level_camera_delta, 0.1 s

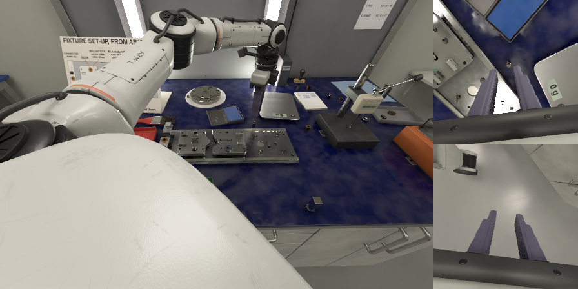R 365 305 -93, 0 100 0, 77 0 64, 35. L 152 401 571, 0 100 0, 45 0 89, 30. Base. Head 52 46. Camera 485, 0 72 70, 100 0 0

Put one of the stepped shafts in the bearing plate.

R500500500 L500502501500500500497 B500500500 E499500
